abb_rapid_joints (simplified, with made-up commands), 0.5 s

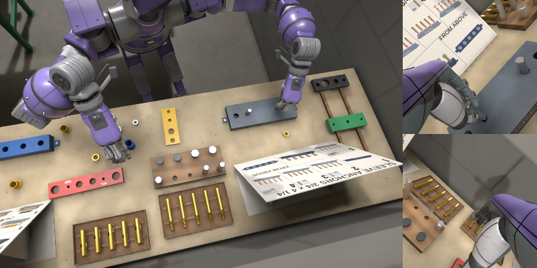R joints 117 52 -37 117 -106 115 -130, 480 -227 249, 0 0 -100, 100 0 0, 96, tips 15 -12 123, 21 106 124, 4 106 125, -13 107 122. L joints 92 79 -47 102 93 -66 -10, 520 358 81, 2 0 -100, -86 50 -1, 2, tips 15 -38 124, 24 -53 125, 6 -56 125, -10 -43 55. Torso joints 330. Base. Camera 748 -120 920, -27 16 -95, 41 91 4
T_ROB_R: MoveAbsJ [117.3,51.7,-37.3,117.1,-106.4,115.1,-130.1], v10, fine, tool0;
T_ROB_R: g_MoveTo 96.0;
T_ROB_R: Set_thumb [14.9,-11.9,123.1];
T_ROB_R: Set_index [21.1,105.6,124.2];
T_ROB_R: Set_middle [3.9,106.2,125.3];
T_ROB_R: Set_ring [-12.6,106.7,121.6];
T_ROB_L: MoveAbsJ [91.6,79.0,-46.7,102.2,92.9,-66.0,-10.3], v10, fine, tool0;
T_ROB_L: g_MoveTo 2.1;
T_ROB_L: Set_thumb [14.8,-37.6,123.7];
T_ROB_L: Set_index [23.9,-53.1,124.8];
T_ROB_L: Set_middle [6.3,-56.3,125.4];
T_ROB_L: Set_ring [-10.1,-43.0,55.3];
Set_torso [330.0];
Set_base [0.0,0.0,0.0];

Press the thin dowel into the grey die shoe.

T_ROB_L: MoveAbsJ [90.5,79.3,-47.0,102.1,92.8,-64.6,-10.9], v20, fine, tool0;
T_ROB_L: g_MoveTo 0.0;
T_ROB_L: Set_thumb [13.1,-47.4,120.1];
T_ROB_L: Set_index [22.4,-50.2,123.9];
T_ROB_L: Set_middle [5.8,-48.2,121.3];
T_ROB_L: Set_ring [-10.1,-43.1,55.2];
